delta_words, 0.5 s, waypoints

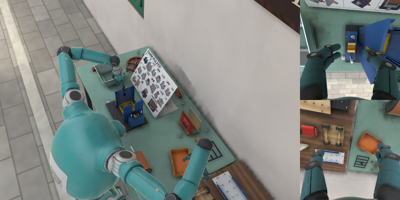R 284 1299 616, 0 100 0, -63 0 78, 126, tips 0 -75 146, 12 74 147, -12 74 147. L -144 1423 1285, 15 99 1, 45 -6 -89, 56, tips 0 42 146, 12 -31 147, -12 -31 147. Base. Camera 1581, 3 77 63, 100 -4 0

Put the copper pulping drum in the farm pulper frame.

R left 1 near 1t500500500i500500500m500500500 L left 38 up 62 away 4 cw 1 tipleft 2 close 9t500491500i500500500m500500500 B500500500
